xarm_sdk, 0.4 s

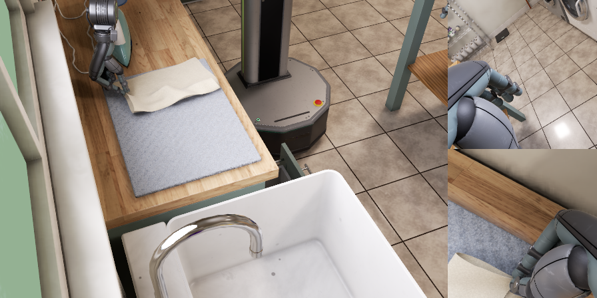R 516 -774 904, 23 44 -87, 8 -90 -44, 0, tips 18 46 149, 20 61 149, 7 54 74, -12 51 67, -26 50 61. L 729 265 1006, 0 0 -100, -100 0 0, 114, tips 18 13 147, 25 -124 148, 5 -124 149, -15 -125 145, -33 -123 122. Camera 1721 -848 1879, -64 21 -73, 34 94 -3
right.set_servo_cartesian([515.6, -773.8, 904.3, -153.3, -14.2, -1.8])
right.set_gripper_position(0)
right.move_thumb(17.6, 45.7, 148.5)
right.move_index(20.3, 60.6, 149.4)
right.move_middle(7.4, 53.5, 74.1)
right.move_ring(-12.4, 51.0, 66.9)
right.move_little(-26.1, 49.6, 60.7)
left.set_servo_cartesian([728.6, 265.0, 1005.8, 179.9, 0.1, -90.0])
left.set_gripper_position(850)
left.move_thumb(17.9, 12.6, 147.0)
left.move_index(25.1, -124.1, 148.4)
left.move_middle(4.8, -124.5, 149.1)
left.move_ring(-14.9, -125.3, 144.6)
left.move_little(-33.4, -122.9, 122.4)

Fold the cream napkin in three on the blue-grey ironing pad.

right.set_servo_cartesian([514.7, -774.2, 903.1, -153.1, -14.2, -1.9])
right.move_thumb(18.6, 53.7, 145.5)
right.move_index(20.3, 55.6, 147.4)
right.move_middle(7.4, 52.5, 77.1)
right.move_ring(-12.4, 50.0, 68.9)
right.move_little(-25.1, 48.6, 62.7)
left.set_servo_cartesian([728.8, 265.2, 1005.6, 179.9, 0.1, -90.0])
